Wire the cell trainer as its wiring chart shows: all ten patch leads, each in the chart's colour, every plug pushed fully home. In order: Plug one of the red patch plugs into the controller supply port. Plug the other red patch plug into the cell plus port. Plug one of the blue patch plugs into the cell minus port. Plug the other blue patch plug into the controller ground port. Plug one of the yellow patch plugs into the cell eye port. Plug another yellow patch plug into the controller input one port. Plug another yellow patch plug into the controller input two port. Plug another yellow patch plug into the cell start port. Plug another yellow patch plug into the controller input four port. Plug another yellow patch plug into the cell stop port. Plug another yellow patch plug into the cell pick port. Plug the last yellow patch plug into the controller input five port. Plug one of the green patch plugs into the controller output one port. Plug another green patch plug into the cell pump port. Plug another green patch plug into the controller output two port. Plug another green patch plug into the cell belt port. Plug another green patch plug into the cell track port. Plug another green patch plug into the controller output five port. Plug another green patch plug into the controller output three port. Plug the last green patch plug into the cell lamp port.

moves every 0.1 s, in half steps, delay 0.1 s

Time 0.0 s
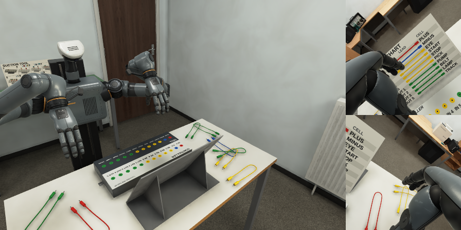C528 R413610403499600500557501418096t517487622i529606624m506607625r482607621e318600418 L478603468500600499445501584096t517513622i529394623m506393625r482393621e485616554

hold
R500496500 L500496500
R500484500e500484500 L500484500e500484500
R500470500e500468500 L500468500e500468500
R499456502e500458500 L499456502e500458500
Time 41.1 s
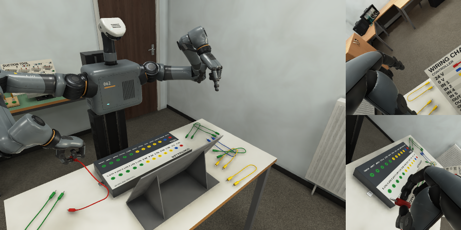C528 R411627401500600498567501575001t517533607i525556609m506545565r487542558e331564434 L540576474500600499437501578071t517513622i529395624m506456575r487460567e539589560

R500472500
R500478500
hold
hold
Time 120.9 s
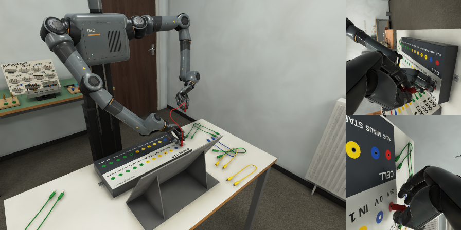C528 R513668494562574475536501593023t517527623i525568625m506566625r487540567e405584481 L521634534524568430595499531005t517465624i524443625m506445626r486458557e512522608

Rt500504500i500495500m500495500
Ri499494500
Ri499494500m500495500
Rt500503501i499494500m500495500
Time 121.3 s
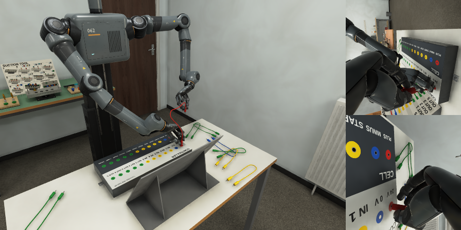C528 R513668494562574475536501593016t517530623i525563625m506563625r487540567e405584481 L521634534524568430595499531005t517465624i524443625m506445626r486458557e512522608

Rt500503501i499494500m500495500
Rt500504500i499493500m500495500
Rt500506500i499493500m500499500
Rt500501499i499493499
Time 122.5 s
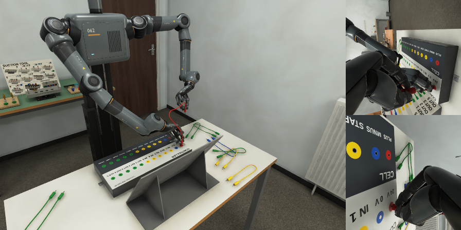C528 R513668494562574475536501593001t517536624i524550624m506557625r487540562e404584481 L521634534524568430595499531005t517465624i524443625m506445626r486458557e512522608

Rt503524490i499489495m500486493
Rt503527489i499488495m500485493r500501497
hold
R501502498r500501498e503498495
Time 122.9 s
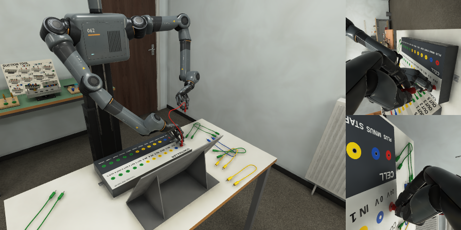C528 R513668494562574475536501593000t517537624i524549624m506557626r487541559e404584481 L521634534524568430595499531005t517465624i524443625m506445626r486458557e512522608

R503504499i499488494r500501498
R503506499
R503508499
R501510498
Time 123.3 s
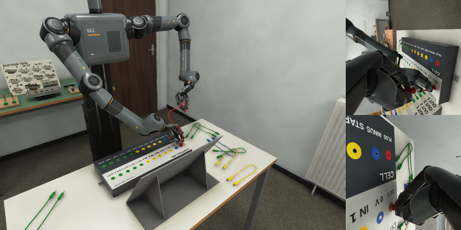C528 R513668494563574475536501593000t517537624i524549624m506557626r487542556e405583481 L520634534524568430595499531005t517465624i524443625m506445626r486458557e512522608

R501510498
R501512498e507498504
hold
R502512497
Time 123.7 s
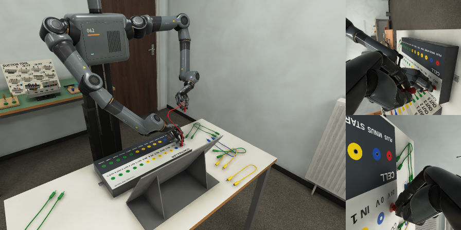C528 R512669494563574475536501593000t516537623i524549624m506557626r486542556e405583481 L520634534524568430595499531005t517465624i524443625m506445626r486458557e512522608

hold
hold
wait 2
R501512498
R501514498
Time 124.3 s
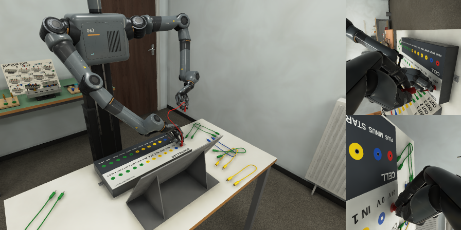C528 R512669494563574475536501593000t516537623i524549624m506557626r486542556e405583481 L520634534524568430595499531005t517465624i524443625m506445626r486458557e512522608

hold
R501510498e505498503
R501512498
hold
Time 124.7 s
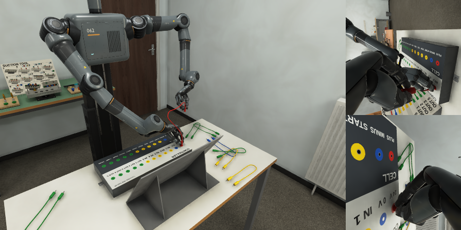C528 R512670494563574475536501593000t515537623i524548624m506557626r486542556e406583481 L520634534524568430595499531005t517465624i524443625m506445626r486458557e512522608

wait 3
R502512497
hold
R501514498e507498507
hold
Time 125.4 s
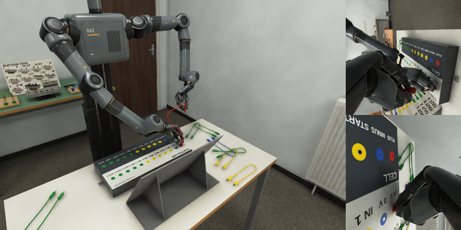C528 R512670494563574475536501593000t515537623i524548624m506557626r486542556e406583481 L520634534524568430595499531005t517465624i524443625m506445626r486458557e512522608

hold
hold
hold
R504506498t505523491i499492497m500486493r500501500
R504504498t504518493i500495498m500488494
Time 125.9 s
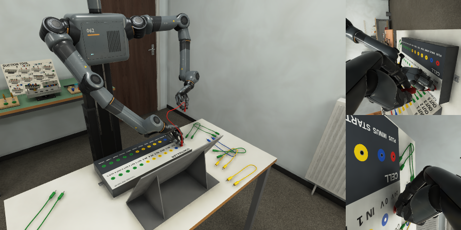C528 R512671495563574475536501593000t515538623i523546623m506557626r486542556e406582481 L520634534524568430595499531005t517465624i524443625m506445626r486458557e512522608

R504502498t503514496i500497499m500490496
R504502498t503511496i500498499m500491496
R504502498t502509497i500499499m500492496
Rt502508498i500499500m500493497
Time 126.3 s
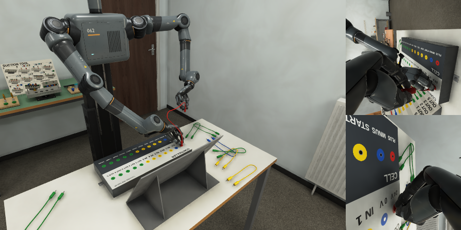C528 R512670494563574475536502593000t515537623i523547623m506557626r486543556e406582480 L520634534524568430595499531005t517465624i524443625m506445626r486458557e512522608

R504500498t502508498
R503498499t502507499i500499500r500499501e504494490
R504498498m500494497r500499502
R502498497t501507498
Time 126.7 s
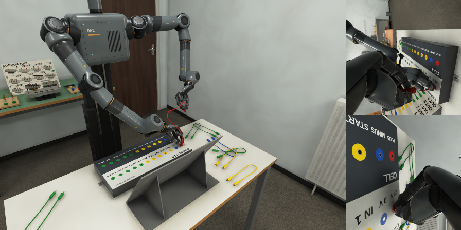C528 R512670494562574475536502593000t516537624i524548624m506557626r486543556e406582478 L520634534524568430595499531005t517465624i524443625m506445626r486458557e512522608

R502496497m500493497r500499502
R503496499
R503496499r500500502
hold
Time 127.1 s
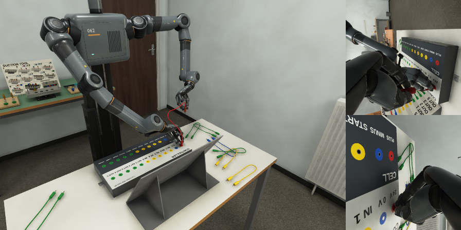C528 R512670494562574475536502593000t517537624i524548624m506557626r487541559e406581477 L521634534524568430595499531005t517465624i524443625m506445626r486458557e512522608

Rr500500501
hold
Rt500506499m500494498
Rt500501499i500505501m500499498r500499502
Rt500492500i501514502m500508499r500499504
Rt500486499i502522501m500512498r500499505
Rt499485499i502520499m500513499r500500505
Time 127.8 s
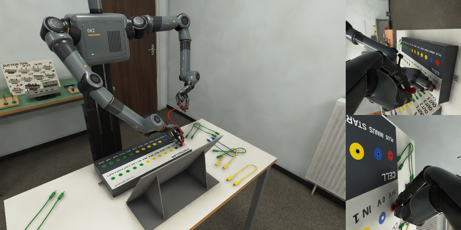C528 R512669494562574475536502593009t517533624i524555626m506561625r487541563e406581477 L521634534524568430595499531005t517465624i524443625m506445626r486458557e512522608

Rt499491500r500500503
hold
hold
hold
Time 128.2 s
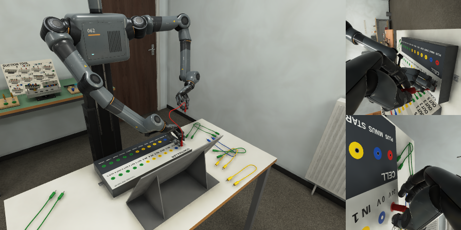C528 R512669494562574475536501593034t516521624i526572624m506572624r487540567e406581477 L521634534524568430595499531005t517465624i524443625m506445626r486458557e512522608

hold
R487492506
R474482512
R460474515
R450470516
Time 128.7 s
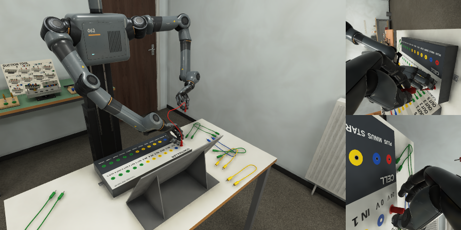C528 R510667495562574475536502593035t516521624i526572624m506572624r487540567e402581472 L521635534524568430595499531005t517465624i524443625m506445626r486458557e512522608

R447466514499500497500
R447466510498502496500
R446466504498504496500 L496502495508498502500
R447466498499504494500 L491504488517496503500
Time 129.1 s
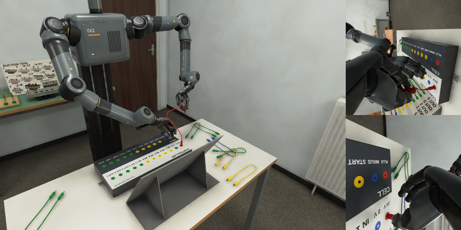C528 R499660498563573474537502593035t516521624i526572624m506572624r487540567e390581461 L521634534524568430595499531005t517465624i524443625m506445626r486458557e512522608

R447466495497504493500 L484512476524494507500
R447468495497506493500 L478520470530492509500
R445468494497506493500 L473526467530492509500
R445470494497504493500 L469530469526492507500
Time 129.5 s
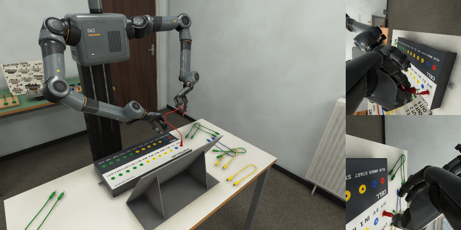C528 R487653498565570470540502592035t516521624i526572624m506572624r487540567e376581455 L517637530523580444594498535005t517465624i524443625m506445626r486458557e514522605

R445470497499504494500 L467532473516496505500
R446468500499506494500 L466536475506498501500
R444470499499508497500e432500503 L467538477
R444472499500510500500 L468538480500500500500
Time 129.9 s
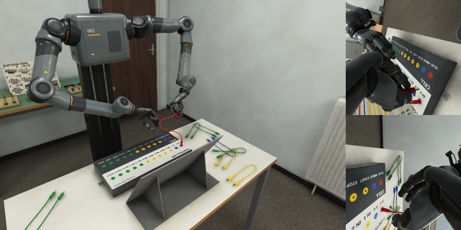C528 R475645497567567467544501590035t516521624i526572624m506572624r487540567e361581454 L511645524522587455592497538004t517465624i524443625m506445626r486458557e517527598

R452474498500508500500 L471540482
R462478498498508499500 L473540483
R471484498 L474544484
R478490501500504500500 L478544486
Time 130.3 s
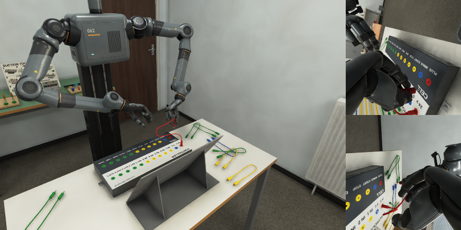C528 R464640496565566462549501587035t516521624i526572624m506572624r487540567e349580454 L504654520521587455592497538004t517465624i524443625m506445626r486458557e517537595

R488496500 L481540488
L487534490
L491526492
L491518495
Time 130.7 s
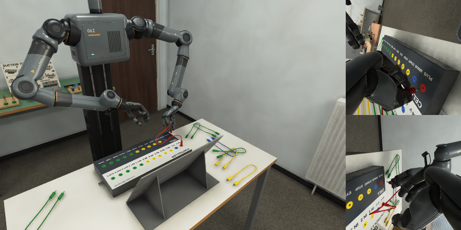C528 R461638496564566461551501586035t516521624i526572624m506572624r487540567e345579455 L500663517521587456592497539004t517465624i524443625m506445626r486458557e516546593

L497508498
R500498500
hold
hold
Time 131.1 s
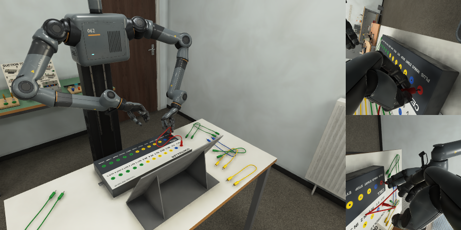C528 R461638496564566461551501586035t516521624i526572624m506572624r487540567e345579455 L499665516522587455592497538004t517465624i524443625m506445626r486458557e516548593

L497500501496500500500
L497502501489500498500
L498502503488500497500
L498502503488498497500
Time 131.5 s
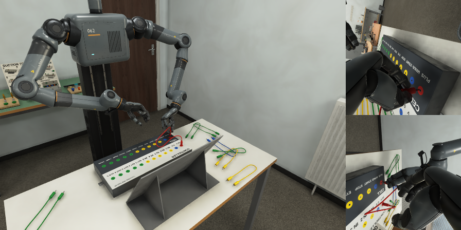C528 R461638496564566461551501586035t516521624i526572624m506572624r487540567e345579454 L499665516522585452592498539004t517465624i524443625m506445626r486458557e515550595

L497502501487498499500
L497502501488500497500
L500502500492500498500
hold
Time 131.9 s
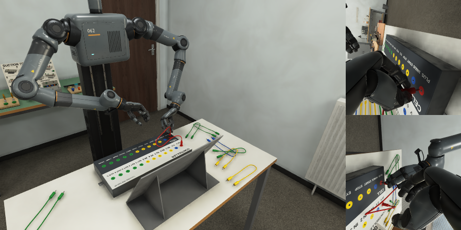C528 R461638496564566461551501586035t516521624i526572624m506572624r487540567e345579454 L498665516524580445592500539004t517465624i524443625m506445626r486458557e511554600

hold
hold
L499500502
hold
L499502502
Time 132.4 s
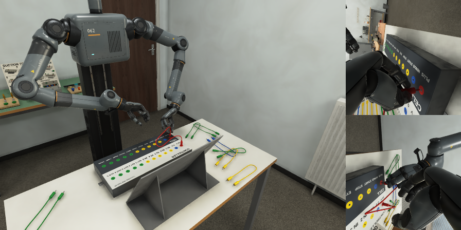C528 R461638496564566461551501586035t516521624i526572624m506572624r487540567e345579454 L498666516524579444592500539004t517465624i524443625m506445626r486458557e511554601

hold
L500502500
L500504500e504498493
L500504500
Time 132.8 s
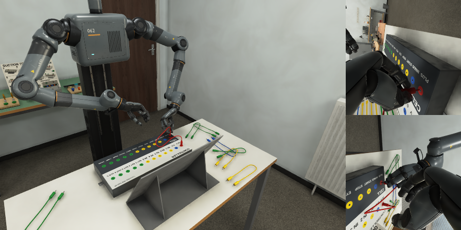C528 R461638496564566461551501586035t516521624i526572624m506572624r487540567e345579454 L498666517524579444592500539004t517465624i524443625m506445626r486458557e511555601

L500504500
L500504500
L500506500
hold
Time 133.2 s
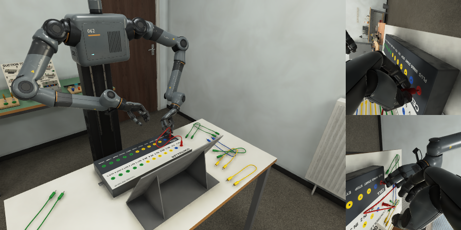C528 R461638496564566461551501586035t516521624i526572624m506572624r487540567e345579454 L498667517524579444592500539004t517465624i524443625m506445626r486458557e511555600

hold
hold
hold
hold
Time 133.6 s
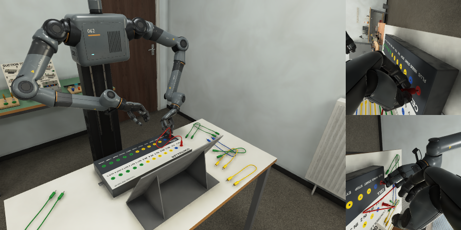C528 R461638496564566461551501586035t516521624i526572624m506572624r487540567e345579454 L498668517524579444592500539004t517465624i524443625m506445626r486458557e511555600

Lt501483494i499509496m500510495
Lt502474490i499513495m500514493
Lt502473489m500515492
Lt503473489
L500502500i499513495
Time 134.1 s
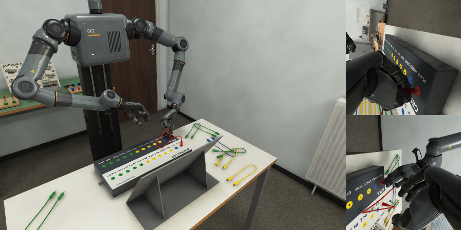C528 R461638496564566461551501586035t516521624i526572624m506572624r487540567e345579454 L498668517524579444592500539003t516464623i524445624m506445626r486458557e511555600

L499506497
L499508497
L501508498
L501506498
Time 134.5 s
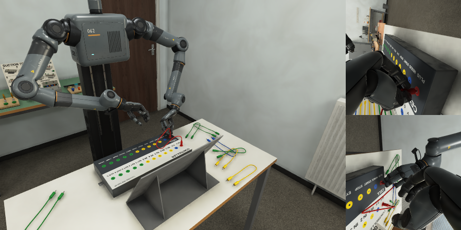C528 R461638496564566461551501586035t516521624i526572624m506572624r487540567e345579454 L498668517524579444592500539002t516464624i524445625m506445626r486458557e511556599

L500506500
L501508498
L501510498
L500510500
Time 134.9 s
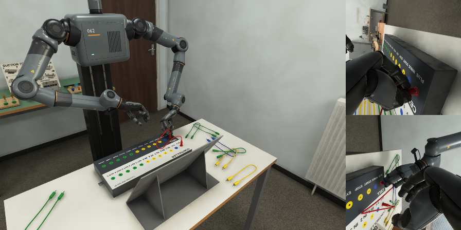C528 R461638496564566461551501586035t516521624i526572624m506572624r487540567e345579454 L498669516524579444592500539002t516464624i524445624m506445626r486458557e511556599

L502510501
L502512501
L500514500
Lt505473489i499511495
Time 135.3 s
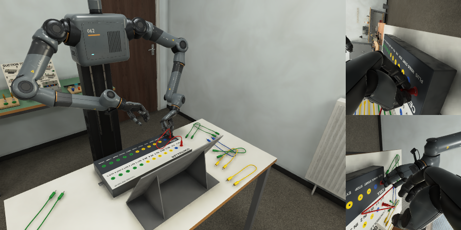C528 R461638496564566461551501586035t516521624i526572624m506572624r487540567e345579454 L498670516524579443592500539002t515464623i524445624m506445626r486458557e511557599

hold
hold
hold
L500508500
L500510500
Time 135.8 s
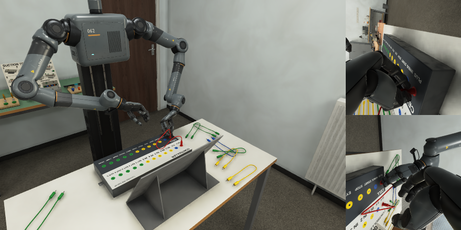C528 R461638496564566461551501586035t516521624i526572624m506572624r487540567e345579454 L498670516524579444592500539002t516464624i524445624m506445626r486458557e511557599

L500512500
L500512500
hold
Lt506473489
hold
